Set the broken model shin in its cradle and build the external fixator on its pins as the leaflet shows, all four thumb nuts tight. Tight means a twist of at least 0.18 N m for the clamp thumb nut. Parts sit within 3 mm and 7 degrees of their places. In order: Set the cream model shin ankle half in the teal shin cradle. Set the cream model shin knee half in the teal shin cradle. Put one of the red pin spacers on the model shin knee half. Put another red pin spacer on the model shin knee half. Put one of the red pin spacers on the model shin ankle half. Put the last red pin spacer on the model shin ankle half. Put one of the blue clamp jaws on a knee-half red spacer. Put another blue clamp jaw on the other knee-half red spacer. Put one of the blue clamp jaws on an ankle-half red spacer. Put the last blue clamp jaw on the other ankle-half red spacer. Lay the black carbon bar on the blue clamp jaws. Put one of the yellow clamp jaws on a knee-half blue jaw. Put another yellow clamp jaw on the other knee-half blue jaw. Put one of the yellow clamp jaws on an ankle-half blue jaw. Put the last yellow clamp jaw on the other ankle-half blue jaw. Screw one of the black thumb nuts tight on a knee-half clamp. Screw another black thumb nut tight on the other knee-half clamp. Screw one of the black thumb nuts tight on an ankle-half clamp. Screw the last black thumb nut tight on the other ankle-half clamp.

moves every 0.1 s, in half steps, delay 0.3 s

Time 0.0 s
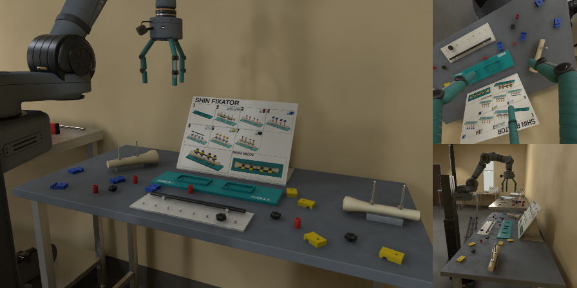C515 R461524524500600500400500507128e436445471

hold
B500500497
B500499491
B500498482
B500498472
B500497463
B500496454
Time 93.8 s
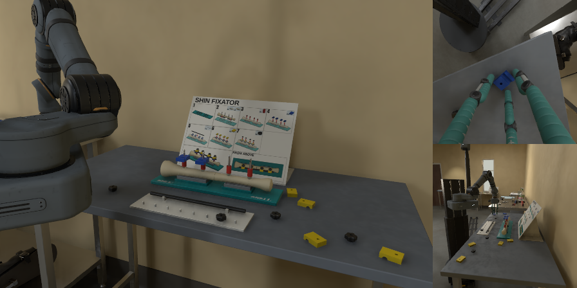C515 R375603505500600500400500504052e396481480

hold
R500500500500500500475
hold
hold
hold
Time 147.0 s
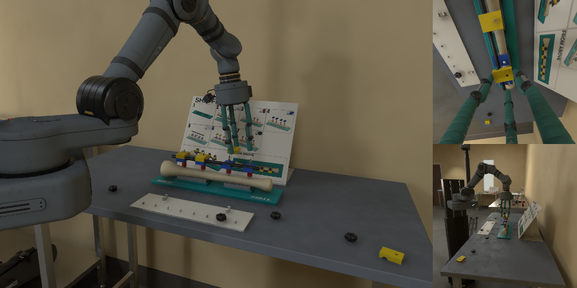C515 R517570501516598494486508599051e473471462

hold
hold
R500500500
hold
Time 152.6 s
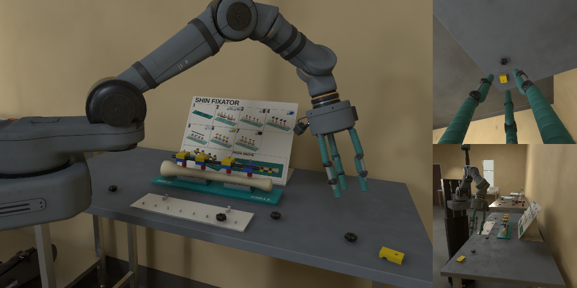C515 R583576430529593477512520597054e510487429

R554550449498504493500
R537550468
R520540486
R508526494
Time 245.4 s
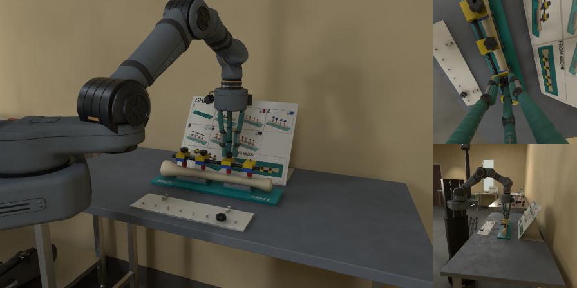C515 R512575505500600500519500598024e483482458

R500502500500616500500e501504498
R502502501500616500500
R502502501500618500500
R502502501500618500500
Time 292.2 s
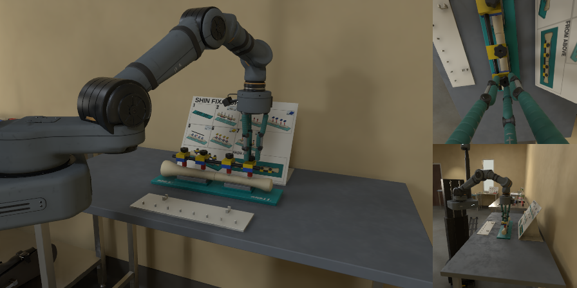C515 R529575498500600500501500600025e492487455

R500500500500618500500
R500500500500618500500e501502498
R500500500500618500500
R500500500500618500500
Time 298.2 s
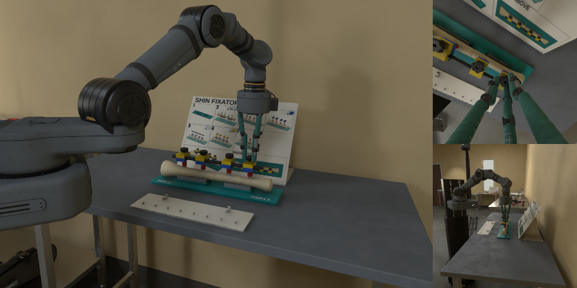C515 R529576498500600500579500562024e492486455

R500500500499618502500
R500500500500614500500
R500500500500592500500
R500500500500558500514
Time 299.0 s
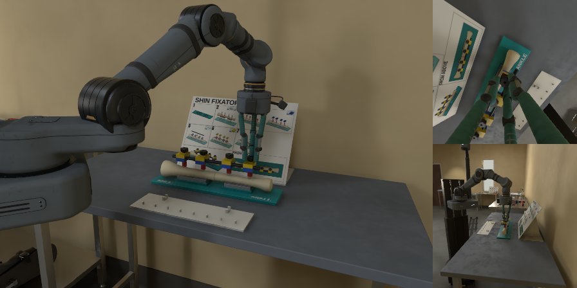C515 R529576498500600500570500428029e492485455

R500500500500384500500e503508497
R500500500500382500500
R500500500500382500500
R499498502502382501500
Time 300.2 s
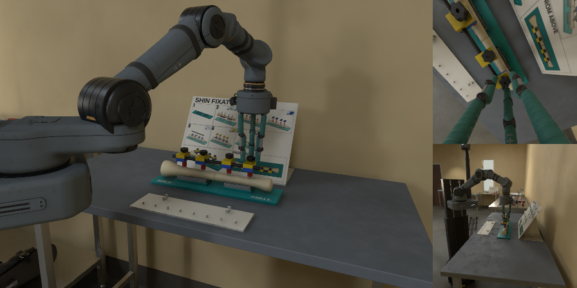C515 R529576498500600500495500600035e492486455

R500500500500382500500
R500500500500382500500
R500500500500380500500
R500500500500382500500
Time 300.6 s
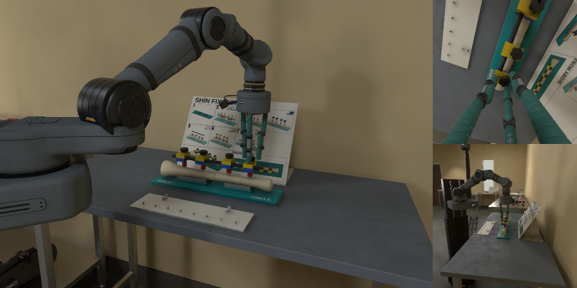C515 R529576498500600500419500559035e492487454

R500500500500382500500
R500502500500382500500
R500500500500382500500
R500500500500384500500
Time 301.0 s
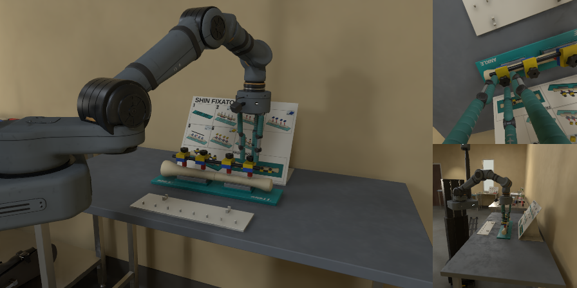C515 R529576498500600500404500473035e492487454

R500500500500392500500
R500500500500406500500
R500500500500442500500
hold
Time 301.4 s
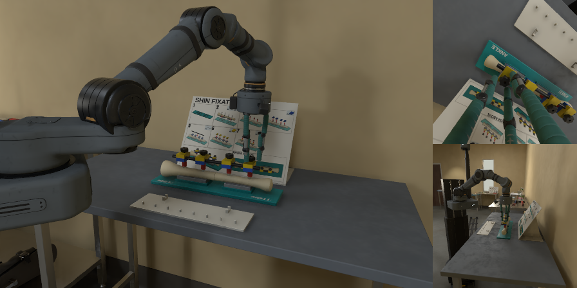C515 R529576498499600500459500409035e492487455

R500500500500498500500
hold
R500500500500504500479
R500500500500522500500
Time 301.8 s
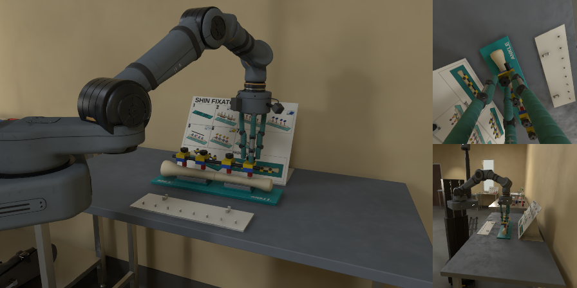C515 R529576498499600500493500400035e492487455

R500500500500546500500e501504496
R500500500498572499500
R500500500498592499500
R500500500500600500500
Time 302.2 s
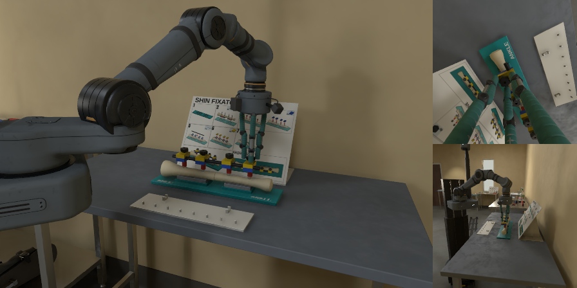C515 R529576498499600500482500402026e492487454

R500500500500602500500
R500500500500602500500
R500500500500602500500
R500500500500600500500e501506496
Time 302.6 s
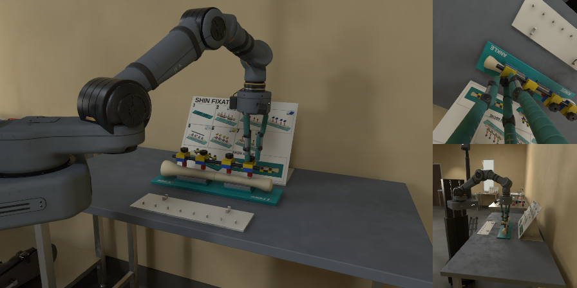C515 R529576498500600500423500436024e492487455

R500500500500602500500
R500500500500602500500
R500500500499602502500
R500500500499602502500
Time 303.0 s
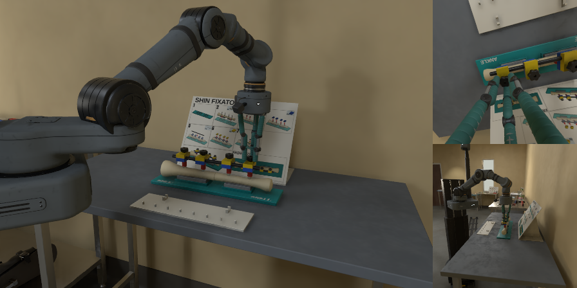C515 R529576498500600500400500507024e492487454

R500500500500604500500
R500500500500602500500
R500500500499602502500
R500500500499602502500
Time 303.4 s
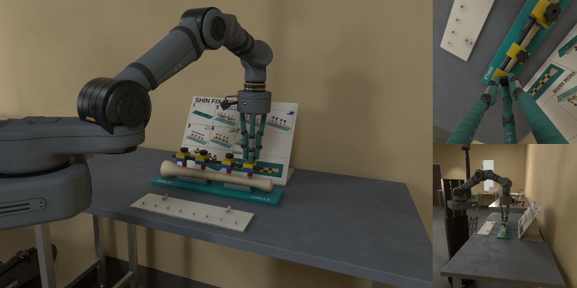C515 R529576498500600500434500575024e492487455

R498500499500602500500
R498500499500602500500e501504496
R500500500499600502500
R500500500499602502500
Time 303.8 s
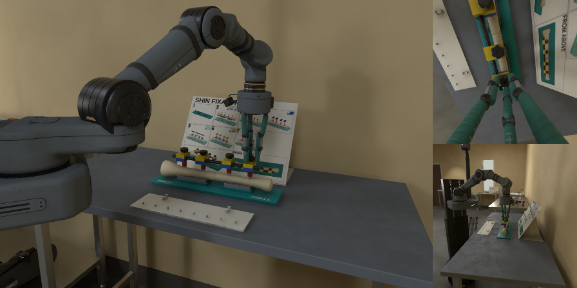C515 R529576498500600500505500600024e492486455

R500500500500602500500
R500500500500602500500
R500500500500602500500
R500500500500602500500
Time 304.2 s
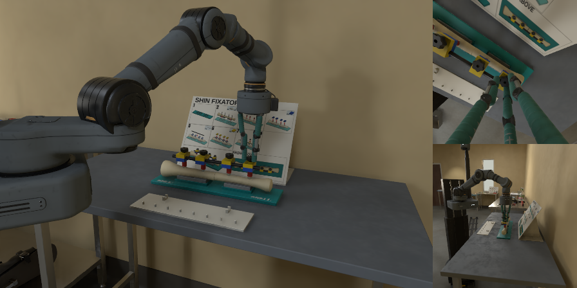C515 R529576498500600500573500568024e492487455

R500500500500598500500
R500500500500574500500
R500500500500548500500
R500500500502524501500
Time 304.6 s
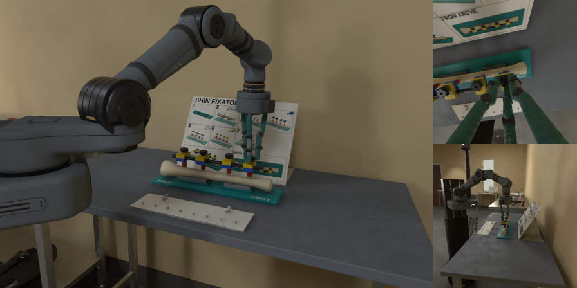C515 R529576498500600500600500498024e492486455

hold
hold
R500500500500522500500
R500500500499544502500
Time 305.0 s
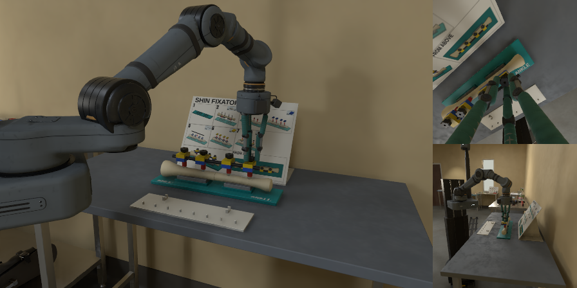C515 R529576498500600500595500467024e492486455

R500500500499554502500
R500500500500556500500
R500500500500550500500
R500500500500540500500e501504498
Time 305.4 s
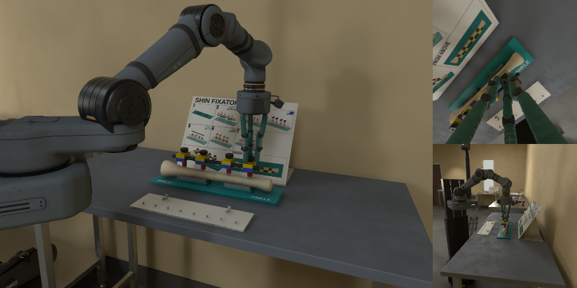C515 R529576498499600500586501448024e492486455

R500500500500524500500
hold
hold
R500500500500480500515
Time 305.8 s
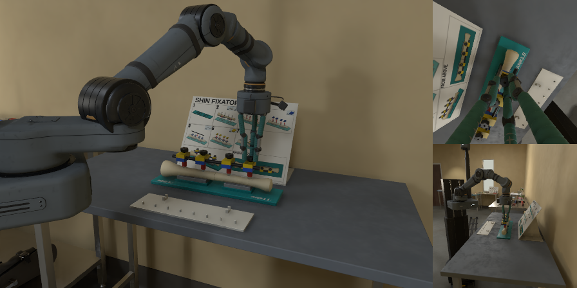C515 R529576498500600500565500424024e492486455

R500500500500456500511
R500500500500434500500
R500500500500418500500
R500500500500414500500
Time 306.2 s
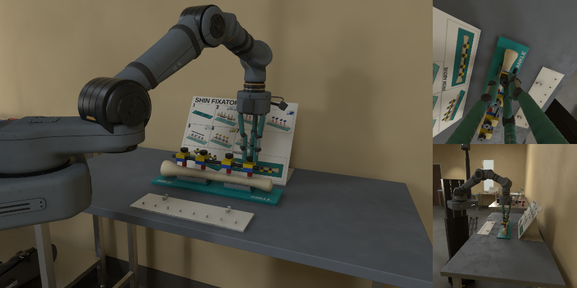C515 R529576498500600500571500430027e492486455

R500500500500412500500
R500500500500408500500
R500500500502412501500
R500500500502444501500
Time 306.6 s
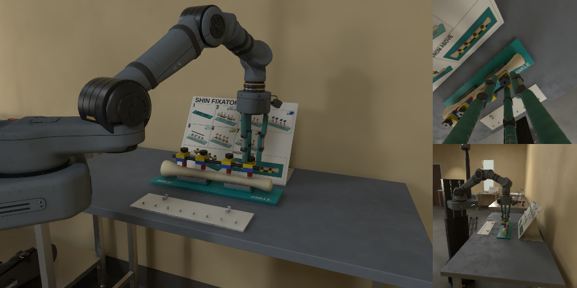C515 R529576498500600500599500483035e492486455

R500500500500480500500
hold
hold
R502500501500524500479
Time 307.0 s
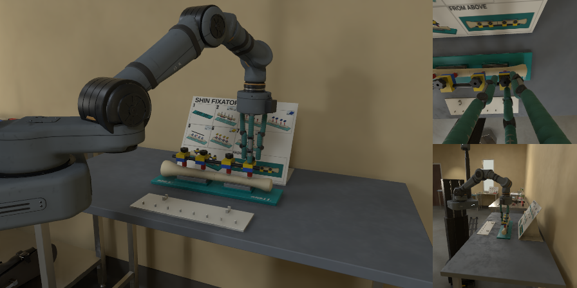C515 R529576498499600500594500534035e492486455

R502500501500546500500
R500500500500556500500e501504496
R500500500500560500500
R500500500500552500500
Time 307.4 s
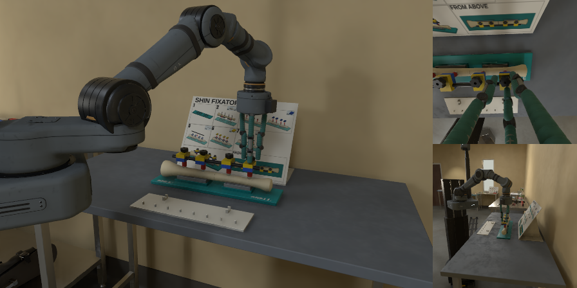C515 R529576498499600500597501523032e492486455

R500500500500540500500
R500500500500524500500
hold
hold
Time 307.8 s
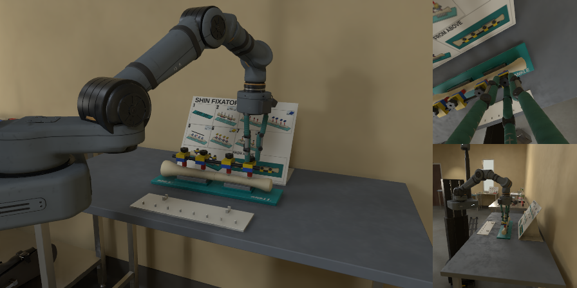C515 R529576498499600500599501484025e492486455

R500500500500502500517
hold
hold
hold
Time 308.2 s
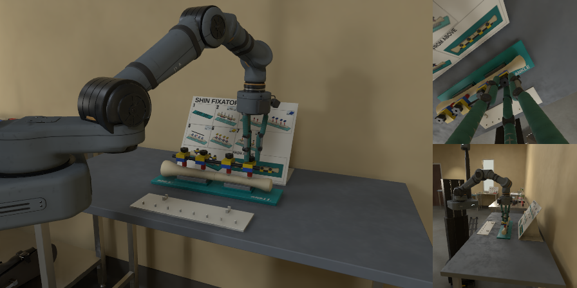C515 R529576498499600500597501478024e492486455

hold
hold
R500496500
R500480500
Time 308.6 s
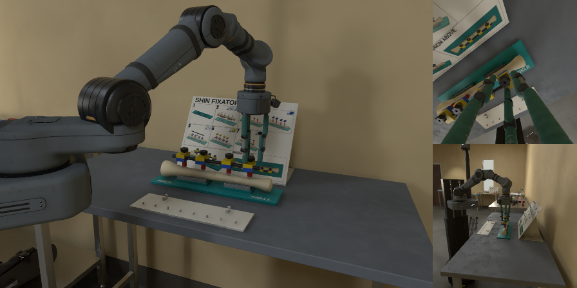C515 R529576498499600500597501477042e492486455

R500460500
R492434497
R484414492
R465412485
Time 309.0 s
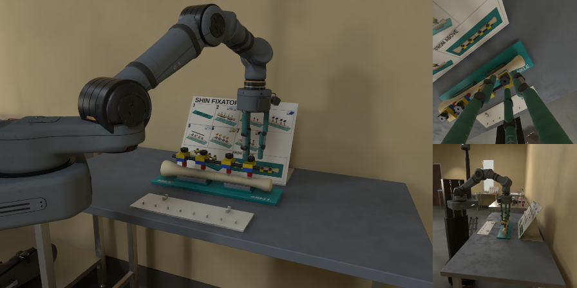C515 R529572498500600501597501477042e491484454

R447424475498500499519
R432448465
R425468461
R433484468
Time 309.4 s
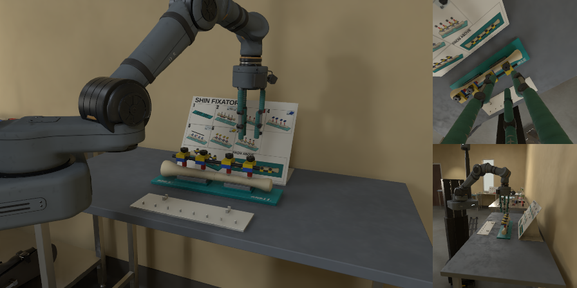C515 R522554495500600501597500477042e484474449

R449494476
R467502486
R481502493
R491502495
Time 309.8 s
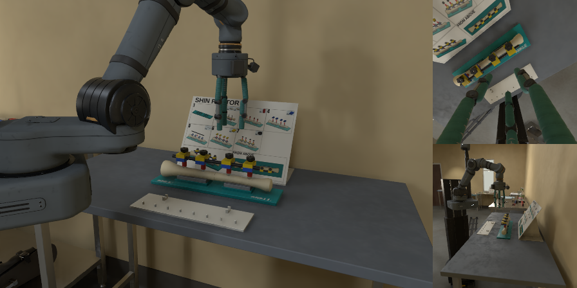C515 R508549489501600501597499477061e475465440

hold
hold
hold
hold
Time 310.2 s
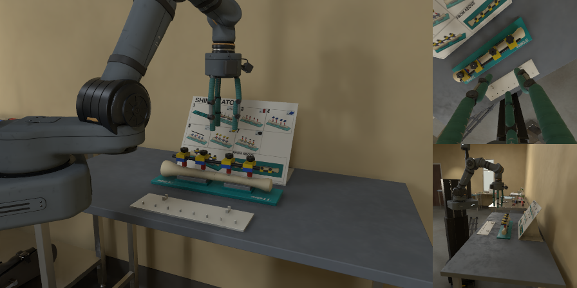C515 R505549487500600500597500477061e474464439

hold
hold
hold
hold
